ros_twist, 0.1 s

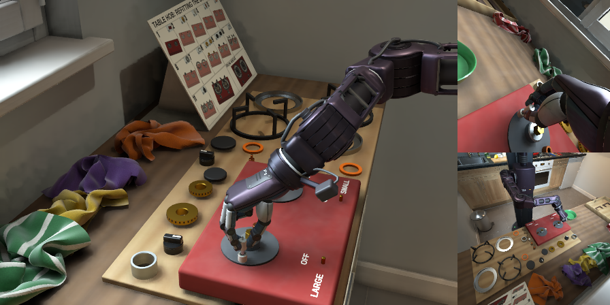R 484 220 95, 5 9 -100, 84 54 9, 3, tips 13 31 104, 20 48 105, 5 45 105, -9 36 47, -18 35 43. Base. Camera 201 756 586, 44 -76 -49, -87 -50 0

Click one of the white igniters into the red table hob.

twist: {linear: {x: 0.001, y: 0.001, z: -0.010}, angular: {x: 0.00, y: 0.00, z: 0.00}}
gripper: {position: 0.000}
thumb: {thumb_x: 0.000, thumb_y: 0.000, thumb_z: 0.000}
index: {index_x: 0.000, index_y: 0.000, index_z: 0.000}
middle: {middle_x: 0.000, middle_y: 0.000, middle_z: 0.000}
ring: {ring_x: 0.000, ring_y: 0.000, ring_z: 0.000}
little: {little_x: 0.000, little_y: 0.000, little_z: 0.000}
cmd_vel: {linear: {x: 0.000, y: 0.000}, angular: {z: 0.00}}
